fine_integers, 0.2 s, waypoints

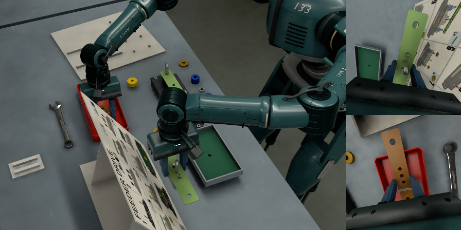R 624 -153 27, 1 17 -99, 99 -14 -1, 35. L 579 222 157, 0 -1 -100, 100 -8 0, 36. Base. Camera 933 973 1128, -31 -65 -69, -90 44 -2
62351,-15346,2718,-22781,-19769,-1834,3488,57864,22223,15725,22990,21306,-132,3569,0,0,0

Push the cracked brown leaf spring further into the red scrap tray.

62225,-15774,3219,-22784,-19770,-1837,0,57841,22209,15887,22999,21314,-97,2595,-10,-4,0
